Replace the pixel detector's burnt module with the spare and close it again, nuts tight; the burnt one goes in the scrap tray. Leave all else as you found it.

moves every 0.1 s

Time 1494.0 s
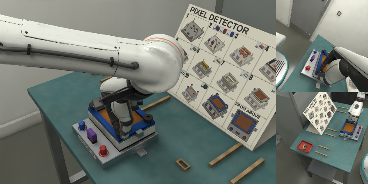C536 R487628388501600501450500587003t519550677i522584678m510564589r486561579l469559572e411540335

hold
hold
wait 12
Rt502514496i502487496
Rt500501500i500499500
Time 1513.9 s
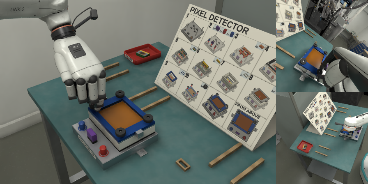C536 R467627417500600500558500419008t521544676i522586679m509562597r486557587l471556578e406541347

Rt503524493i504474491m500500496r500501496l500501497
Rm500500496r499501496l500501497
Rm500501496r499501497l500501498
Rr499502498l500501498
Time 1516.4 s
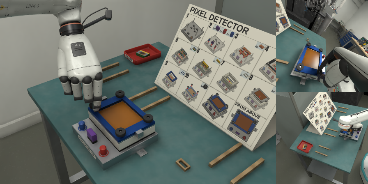C536 R467627416500600500532500405008t520545676i524586679m510564589r486561579l469560572e410543354

R500499499500505500500
R500500499500505500500
R500500500500505500500t509524492
R500500500500504500500
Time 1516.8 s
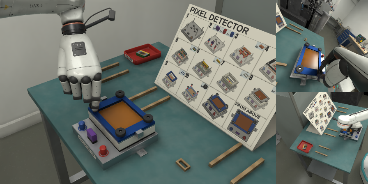C536 R467627416500600500526500403009t520545676i522586679m510564589r486561579l469560572e411543355

R500500499500503500500
R500500499500503500500
hold
R501500499500502500500
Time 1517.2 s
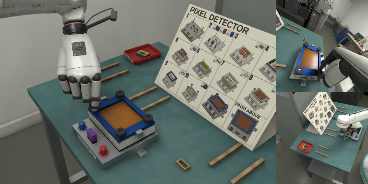C536 R467627416500600500522500402009t520545676i522586679m510564589r486561579l469560572e411544356

R501500499500502500500
R501500499500502500500
hold
hold
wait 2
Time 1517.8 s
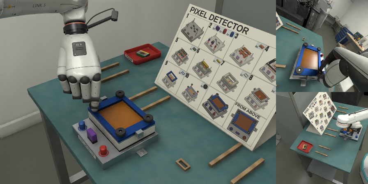C536 R467627416500600501521501402009t520545676i522586679m510564589r486561579l469560572e411544356

hold
hold
hold
hold
hold
hold
hold
Rt510525492i504476491
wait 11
Rt506513497i502488497
Rt499500500i500499500
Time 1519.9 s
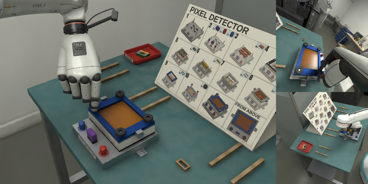C536 R467627416500600501520501402010t520544676i522586679m510564589r486561579l469560572e411544356

Rt500499500i500501500
Rt501499500i500501500
Rt502499500i500502500
Rt501498500i499502500
R500499499t502492500i499510499m500498504r500500504l501498504
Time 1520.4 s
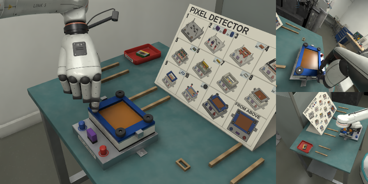C536 R467627416500600500520500402014t520541677i522589679m510564589r486561579l469560572e412544356

Rt501490500m500499505r500499506l500498504
Rt501494500m499499510r500495507l501497508
Rt501500500m499500507r500498507l500499505
Rt500502500r500501505l500500504
